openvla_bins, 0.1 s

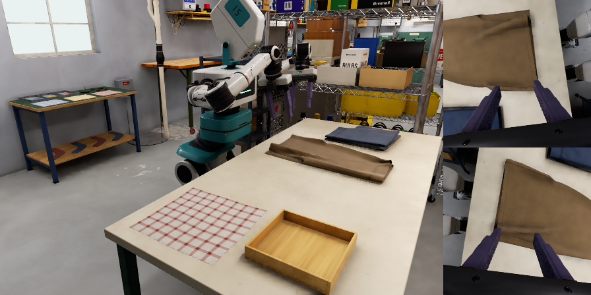R 251 -137 1320, 26 86 44, 80 6 -60, 65. L 370 -196 1479, -2 100 7, -80 -6 60, 65. Base. Camera 499, -2 -94 -34

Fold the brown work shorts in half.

128 138 139 128 128 128 130 124 140 134 127 128 128 130 128 128 128
